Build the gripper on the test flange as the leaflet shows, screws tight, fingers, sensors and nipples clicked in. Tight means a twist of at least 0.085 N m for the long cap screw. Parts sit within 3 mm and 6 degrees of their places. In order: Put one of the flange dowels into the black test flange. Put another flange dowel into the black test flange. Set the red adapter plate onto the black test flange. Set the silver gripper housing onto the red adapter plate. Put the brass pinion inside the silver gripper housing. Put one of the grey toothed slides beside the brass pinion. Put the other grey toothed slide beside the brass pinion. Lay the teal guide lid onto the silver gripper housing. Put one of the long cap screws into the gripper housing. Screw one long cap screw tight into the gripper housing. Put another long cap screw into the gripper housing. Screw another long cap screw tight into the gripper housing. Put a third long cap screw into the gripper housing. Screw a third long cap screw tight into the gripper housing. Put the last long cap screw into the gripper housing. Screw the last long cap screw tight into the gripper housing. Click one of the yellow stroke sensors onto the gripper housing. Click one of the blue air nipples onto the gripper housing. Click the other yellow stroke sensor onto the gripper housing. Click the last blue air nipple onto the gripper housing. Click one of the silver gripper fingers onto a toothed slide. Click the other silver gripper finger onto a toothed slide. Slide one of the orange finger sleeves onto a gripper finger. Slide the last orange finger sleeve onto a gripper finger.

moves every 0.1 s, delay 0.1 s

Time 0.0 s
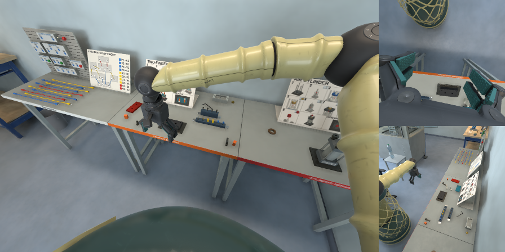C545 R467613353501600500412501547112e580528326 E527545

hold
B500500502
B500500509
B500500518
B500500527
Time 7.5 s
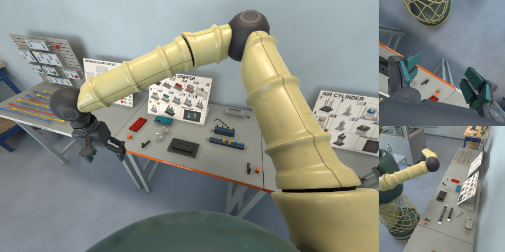C545 R427615332500600500400500501090e539528362 E494545

R546508531500506499494
R546509531500506499500
R546510531500506499493
R546510531500506499500
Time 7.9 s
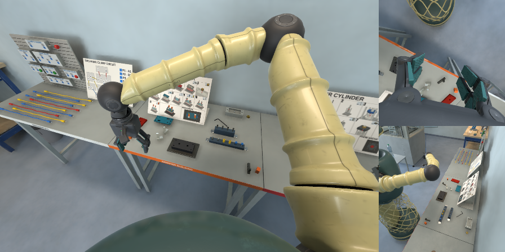C545 R448620345500600500401500510076e562531363 E494545

R546510530500506500494
R546511530500506500500
R546512530500506499494
R545513530500506499500
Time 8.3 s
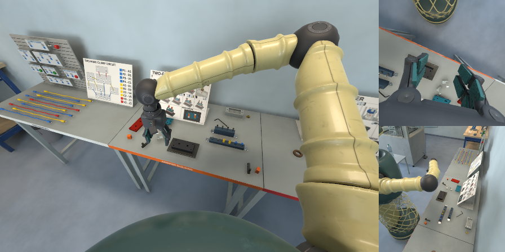C545 R469625359500600500402500519063e584535360 E494545

R545513530501506499494
R545514530501506499500e542514489
R545515530500506500494
R545516530500506500500
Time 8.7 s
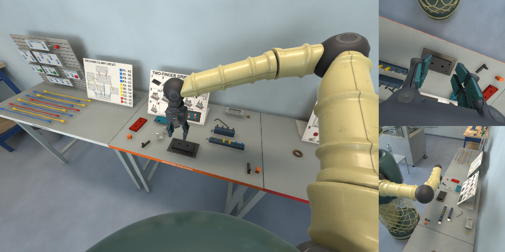C545 R489631372500600500404500528050e603541355 E494545

R544516530501505499494
R544517529501505499500
R544517529500506500494
R544518530500506500500
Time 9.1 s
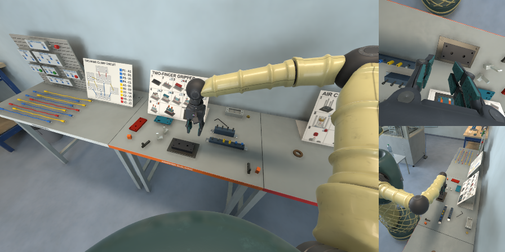C545 R507638383500600500406500535041e615545350 E494545

R544518529501506499495e525514487
R542518528501506499500e522514488
R538517525500505500500e519513489
R529513519500503500500e513509492
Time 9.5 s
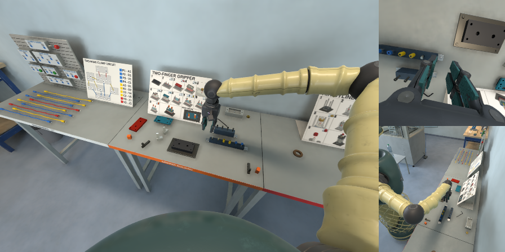C545 R528647397499600499410500544032e628552342 E494545

R518509512501502499500e508505495
R507504506
R501500501500501500503
R499499499500500500503
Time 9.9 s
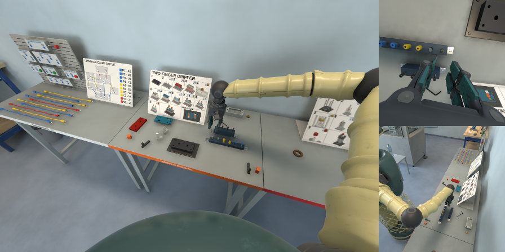C545 R533649400500600500411500546032e631554341 E494545

R499499499501500500503
R499499500500500500503
R499499500500500500503
R499500500500500500503
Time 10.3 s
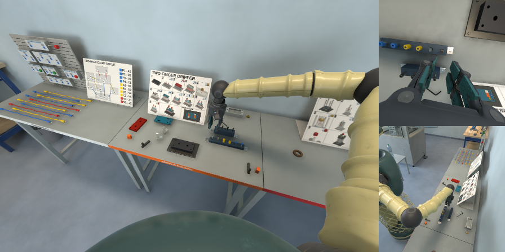C545 R533649400500600500411500546035e630554341 E494545

R500500500500500500495
hold
hold
hold
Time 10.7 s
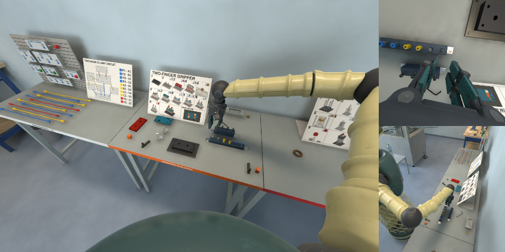C545 R533649400500600500411500546030e630554341 E494545

hold
hold
R498499500
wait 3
R500503498500500500503
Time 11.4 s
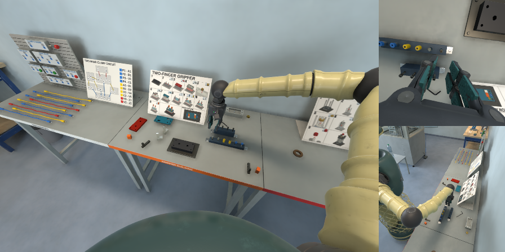C545 R533649400500600500411500546030e630554341 E494545

R501508497500500499494
R502515495
R502520494500500500489
R502523494
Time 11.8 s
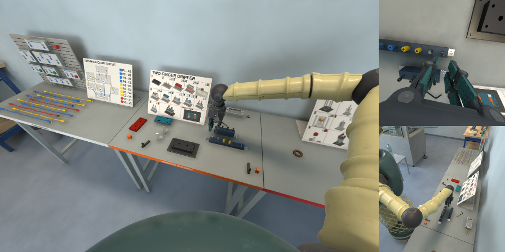C545 R534654398500600500411500546022e630555341 E494545

R501522495
R500519497
R500514499
R500509499
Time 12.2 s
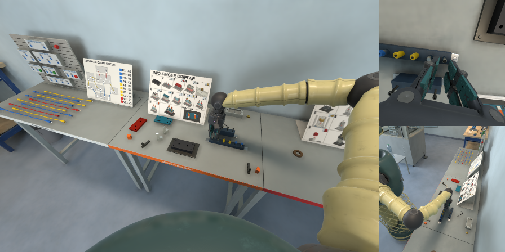C545 R534663397500600500411500546022e630559342 E494545

R500505499
hold
hold
R499500500500500500478
hold
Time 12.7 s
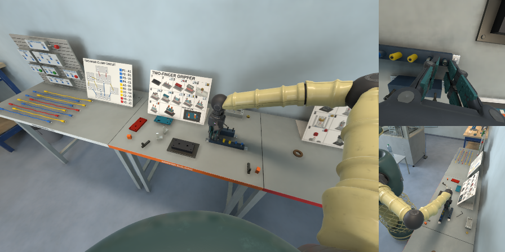C545 R534665397500600500411500546022e630560342 E494545

hold
R500499500
hold
hold
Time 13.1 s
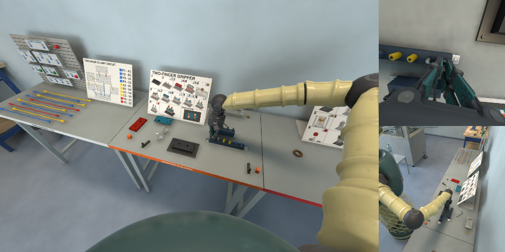C545 R534665397500600500411500546008e630560342 E494545

hold
R500496499
R500492499
R500486500
R500481500e503496497
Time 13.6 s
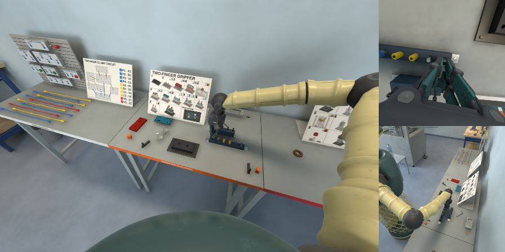C545 R534663397500600500411500546008e630559342 E494545

R499477499
R498476499500501500500
R493478497500503500500
R486482493500506500500
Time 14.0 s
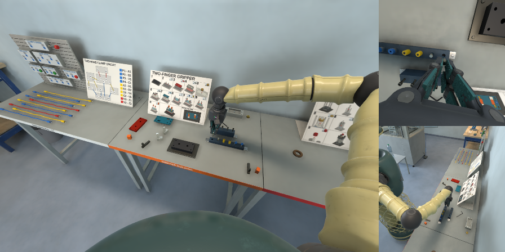C545 R534653397500600500412500547008e631556340 E494545

R475489488500511499500
R465496484500515500500
R457503481500518500500
R455507479499520500500
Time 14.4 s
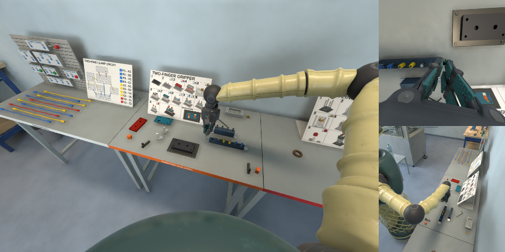C545 R519650390501600500425500566008e622551346 E494545

R458511480499519500500e469504520
R463512482500517501500e472506517
R473510487500512501500e480505512
R483506491500507501500
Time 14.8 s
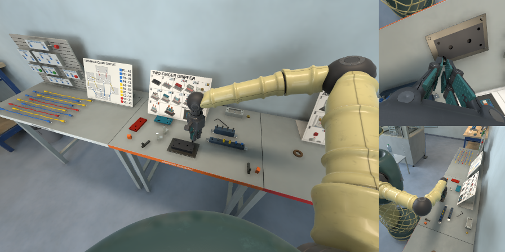C545 R503655382501600500444501583008e610552354 E494545

R492503496500504501500
hold
R500500500
hold
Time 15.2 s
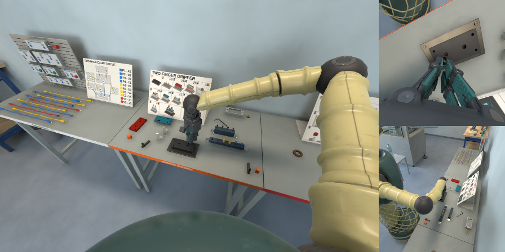C545 R501655382500600500447500585008e609553355 E494545

hold
R498500499
R496501499500500499500
R495503499501500499500
R494505499501500499500
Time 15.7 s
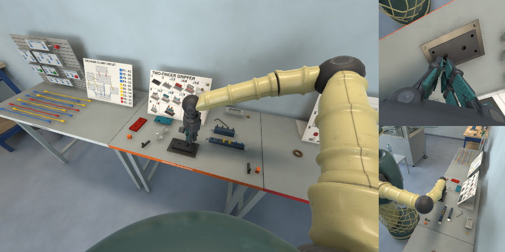C545 R500656381501600500447500585008e607553356 E494545

R496505498
R498506499
R499507500
R499507500
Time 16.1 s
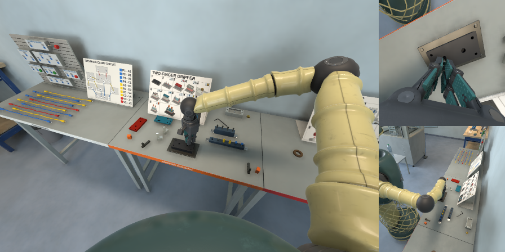C545 R498659381501600501447500585008e605554357 E494545

R499507499
R500507499
R500505499
R500503500
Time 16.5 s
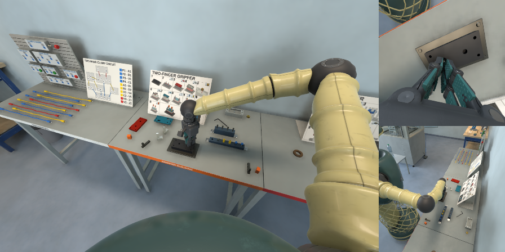C545 R498662381501600501447500585008e605555357 E494545

hold
hold
R500502499500500500514
R500502499500500500509
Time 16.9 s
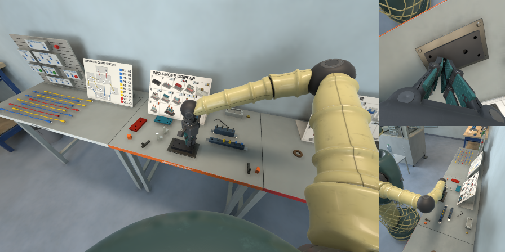C545 R498662381501600501447500585008e605556357 E494545

hold
R499499500
hold
hold
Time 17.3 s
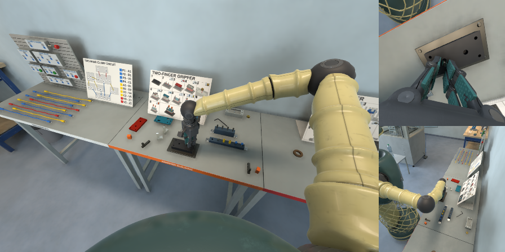C545 R498662381501600500447500585018e605556358 E494545

R500498500
R500494500
R500487500
R501480500500499500500
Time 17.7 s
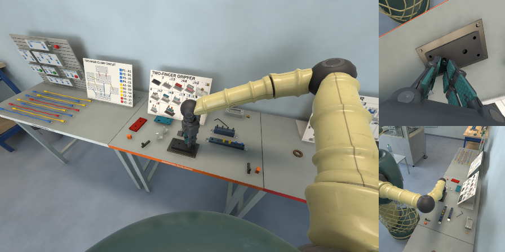C545 R499659381501600501447500585018e605554357 E494545

R507478503500496500505
R517480507500492500500
R531485512500487500500e527499485
R543490517500481500500
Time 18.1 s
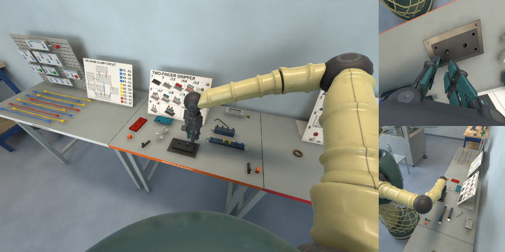C545 R504652383501600501439500579023e610550354 E494545

R550496519500477500503
R552501520500476500500
R551505520500477500503
R549508518500478499500e530512479
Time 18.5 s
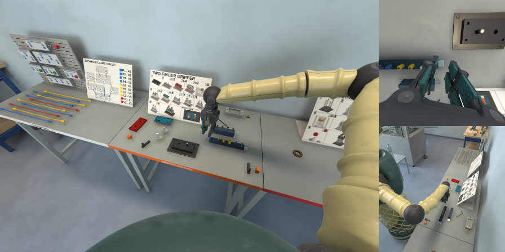C545 R526651391500600501416499554028e626552344 E494545

R540509515500481499500e522511484
R528508511500487499500
R515504506500493499500
hold
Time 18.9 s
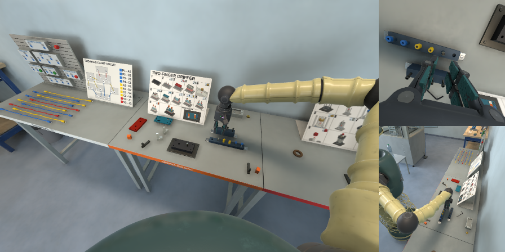C545 R542654397500600500405500531029e637556335 E494545

R500500500500499500504
hold
hold
R499499500500500500497
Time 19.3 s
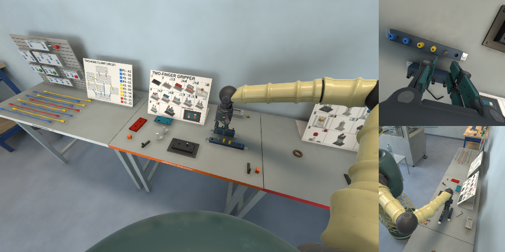C545 R543655397500600500405500530033e637556335 E494545

hold
hold
hold
R499504498500501499500
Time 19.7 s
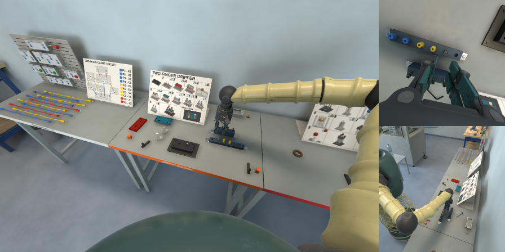C545 R542654397500600500405500530030e637556336 E494545

R498508495500501499493
R497514494
R497518494
R498519496
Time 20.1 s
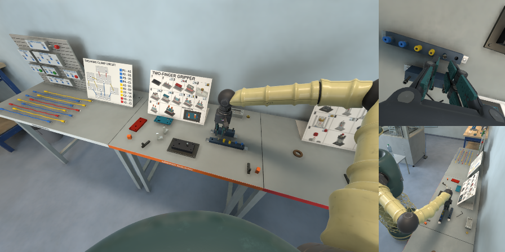C545 R542659395501600500405501531023e636557336 E494545

R499516498
R500510499
R499505499
R499502500
